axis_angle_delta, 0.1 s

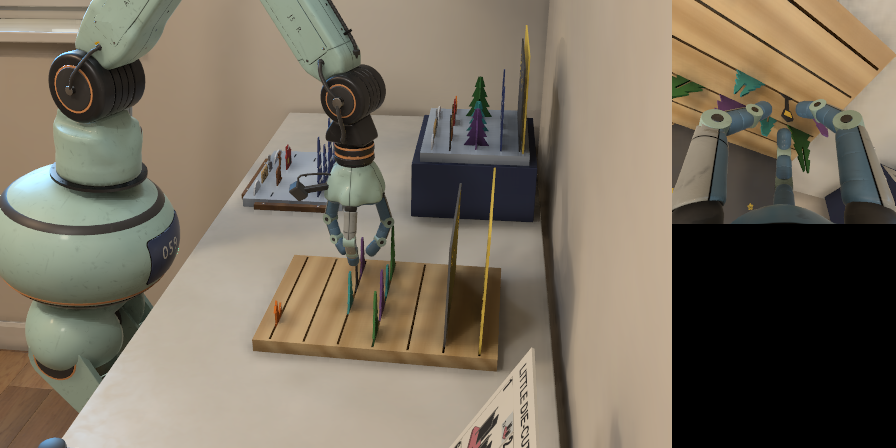R 433 -138 89, 0 0 -100, 2 100 0, 31, tips 0 -24 146, 20 12 147, -21 12 147. Base. Camera 629 -1349 712, -17 89 -43, 98 17 -3

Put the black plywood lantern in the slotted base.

position: 0.0 0.0 -0.9; rotation: -0.33 -0.94 -0.01 0.1; gripper: 3.2; thumb: 0.0 0.0 0.0; index: 0.0 0.0 0.0; middle: 0.0 0.0 0.0
base: 0.0 0.0 0.0
